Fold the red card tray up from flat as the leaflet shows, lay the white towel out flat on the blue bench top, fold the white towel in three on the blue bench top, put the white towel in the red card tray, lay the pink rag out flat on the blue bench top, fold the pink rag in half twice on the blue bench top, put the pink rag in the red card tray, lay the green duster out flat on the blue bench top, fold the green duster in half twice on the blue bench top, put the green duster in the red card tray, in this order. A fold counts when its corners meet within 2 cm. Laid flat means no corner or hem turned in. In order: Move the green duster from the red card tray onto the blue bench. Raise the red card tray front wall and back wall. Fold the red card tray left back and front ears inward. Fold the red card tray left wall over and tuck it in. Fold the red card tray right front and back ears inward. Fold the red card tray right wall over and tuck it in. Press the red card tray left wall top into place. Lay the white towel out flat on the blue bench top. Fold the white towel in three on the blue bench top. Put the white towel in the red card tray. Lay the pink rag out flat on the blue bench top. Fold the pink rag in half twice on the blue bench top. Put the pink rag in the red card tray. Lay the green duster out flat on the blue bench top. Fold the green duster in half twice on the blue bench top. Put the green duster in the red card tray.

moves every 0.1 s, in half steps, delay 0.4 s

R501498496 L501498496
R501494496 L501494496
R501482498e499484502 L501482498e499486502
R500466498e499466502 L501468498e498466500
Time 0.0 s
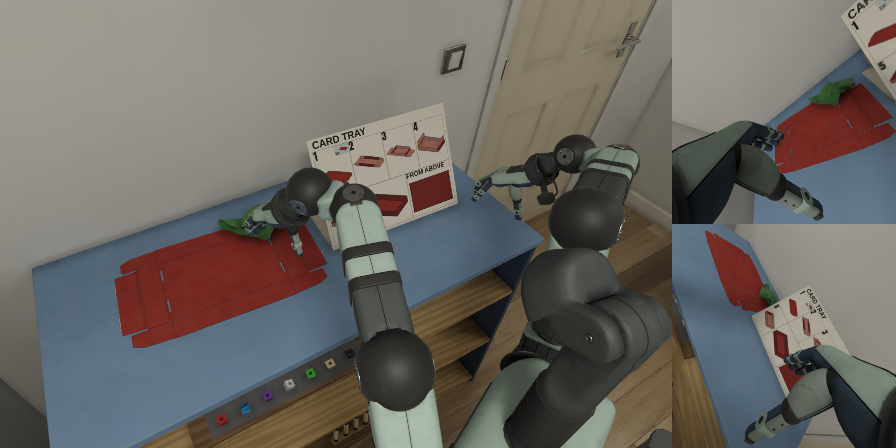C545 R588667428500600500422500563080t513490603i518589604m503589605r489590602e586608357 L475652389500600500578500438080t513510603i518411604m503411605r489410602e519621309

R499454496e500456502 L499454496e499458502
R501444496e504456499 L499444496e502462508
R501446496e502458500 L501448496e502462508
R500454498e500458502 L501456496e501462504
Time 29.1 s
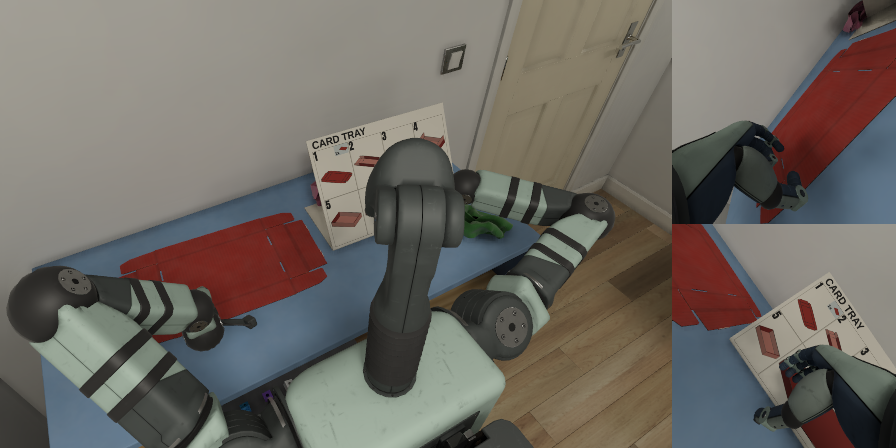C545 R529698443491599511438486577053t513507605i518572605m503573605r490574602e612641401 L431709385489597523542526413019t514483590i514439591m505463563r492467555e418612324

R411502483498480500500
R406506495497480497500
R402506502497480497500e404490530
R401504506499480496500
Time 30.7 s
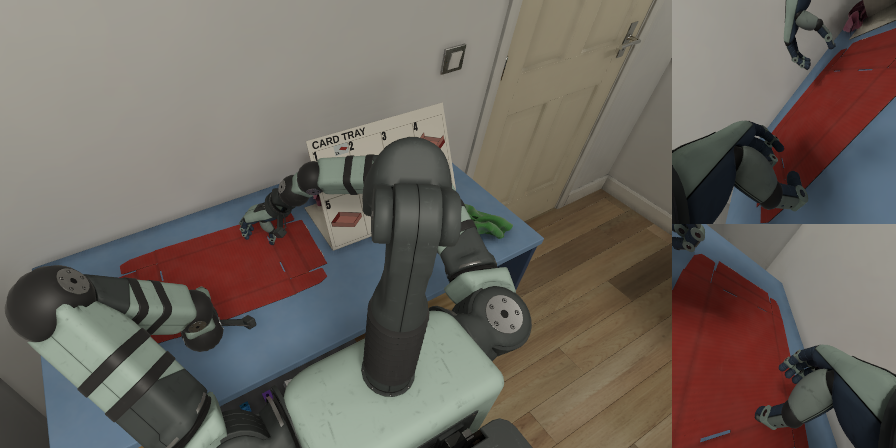C545 R450707439498600501404498529050t513509605i518571605m503572605r490572602e537636414 L431709385489597523543526413019t514483590i514439591m505463563r492467555e418612324

hold
hold
hold
hold
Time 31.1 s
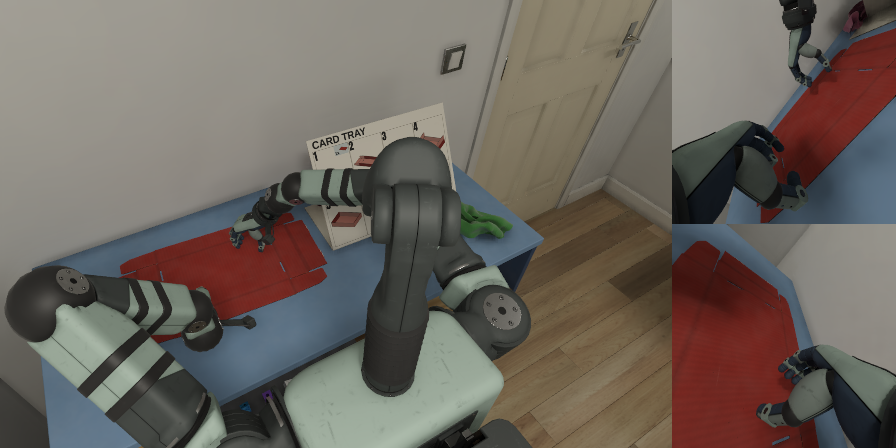C545 R444715440500600500403500526048t513509605i518569605m503570605r490571602e531641412 L431709385489597523542526413019t514483590i514439591m505463563r492467555e418612324

R504500499
R506500500
hold
hold
hold
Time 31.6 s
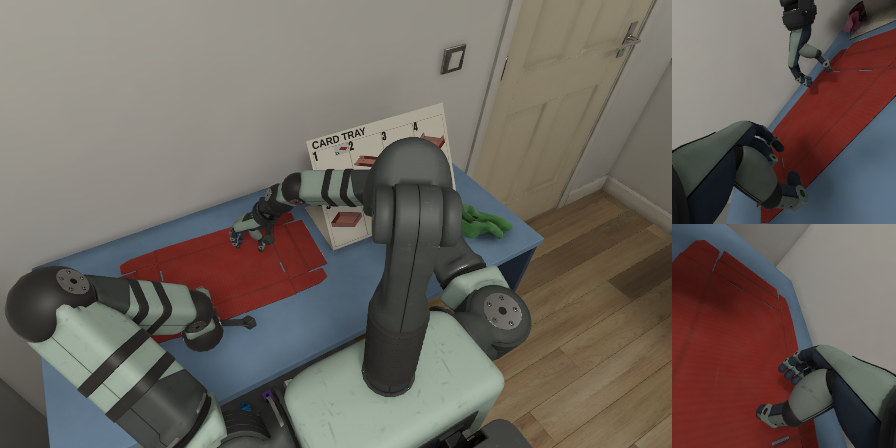C545 R445715440500600500403500526048t513509605i518569605m503570605r490570602e531641412 L431709385489597523542526413019t514483590i514439591m505463563r492467555e418612324

R501510498 L500518508498500499500
R501522498 L496538517493500498500
R502528501 L493546520493500498500
R502528501 L494544518493500498500
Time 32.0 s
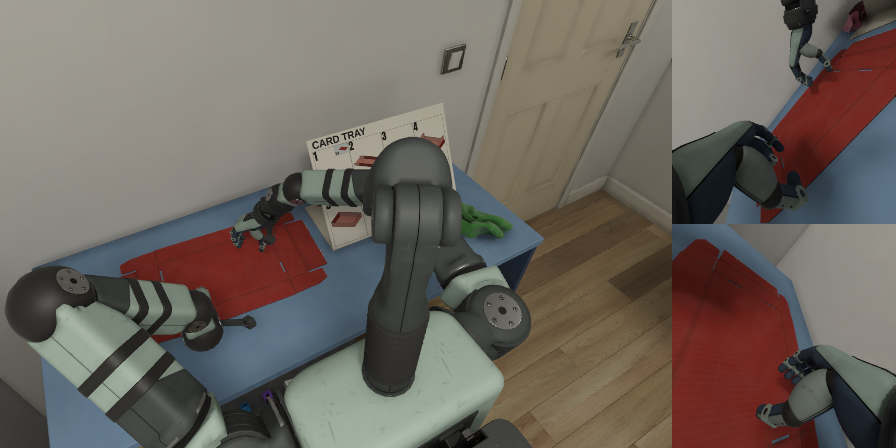C545 R445715441500600500403500526048t513509605i518569605m503570605r490570602e532641412 L431709385489597523542526413019t514483590i514439591m505463563r492467555e418612324

R504528499 L496542516493500498500
R503524497 L497540513495502497500e488536517
R503518497 L500528506498502499500
R503514497 L500518502
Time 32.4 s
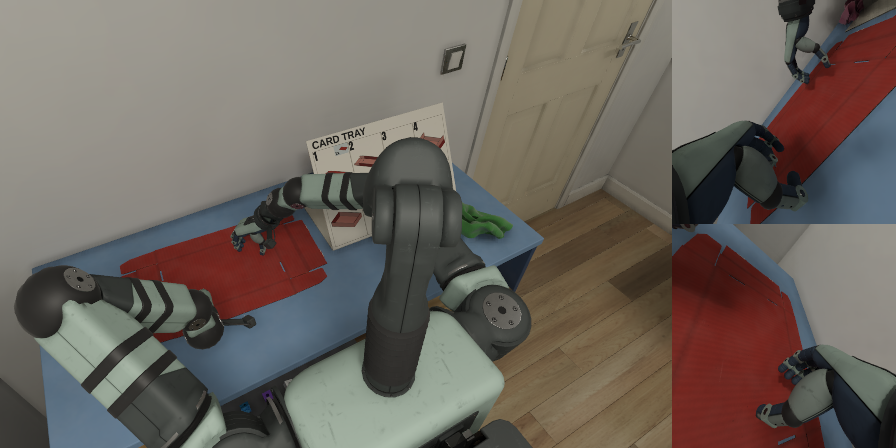C545 R445720441500600500403500526048t513509605i518569605m503570605r490570602e531645413 L430717389491598519543521412019t514483590i514439591m505463563r492467555e417619329

R503510495 L500512502
R505508497 L500512502
R503508497 L500512502
R503508497 L501512504
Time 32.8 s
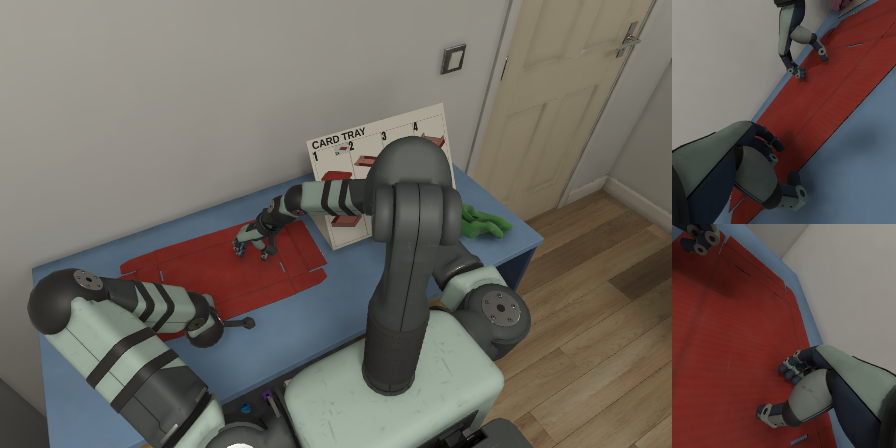C545 R445725441500600500403500526048t513509605i518569605m503570605r490570602e530648413 L429725391492598516543518411019t514483590i514439591m505463563r492467555e415624332

R505510497i500501500 L500508502
hold
hold
hold
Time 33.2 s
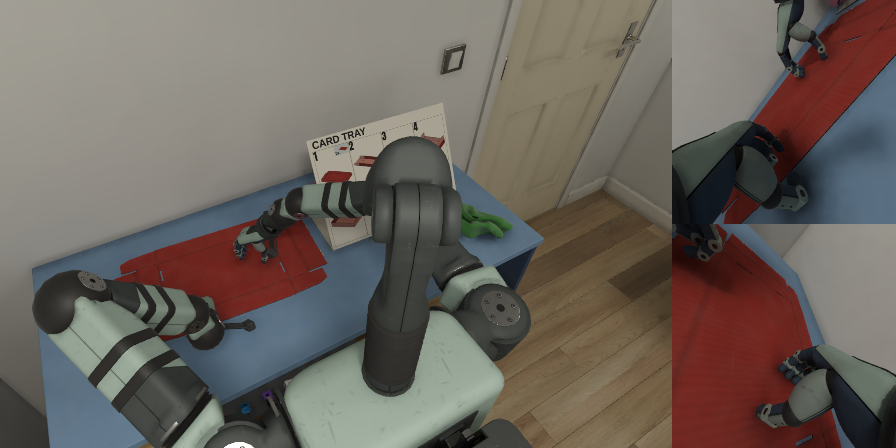C545 R445726441499600500403499526048t513509605i518569605m503570605r490570602e530648413 L428728392492598516543518411019t514483590i514439591m505463563r492467555e415627334

Rm501500500
hold
L504496499
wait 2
Rm500500501
